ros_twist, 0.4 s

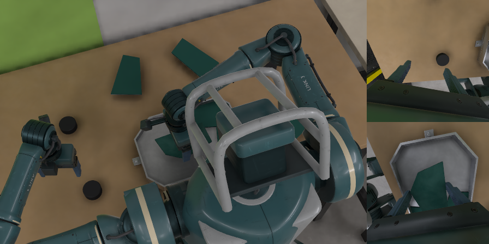R 313 61 81, 0 0 -100, 100 6 0, 87. L 313 390 131, 0 0 -100, -32 -95 0, 83. Base. Camera -300 235 1329, 47 -14 -87, -32 -95 -2

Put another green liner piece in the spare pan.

right_twist: {linear: {x: -0.053, y: 0.113, z: -0.043}, angular: {x: 0.00, y: -0.01, z: -0.51}}
right_gripper: {position: 0.082}
left_twist: {linear: {x: 0.000, y: 0.000, z: 0.000}, angular: {x: 0.00, y: 0.00, z: 0.00}}
left_gripper: {position: 0.083}
cmd_vel: {linear: {x: 0.000, y: 0.000}, angular: {z: 0.000}}
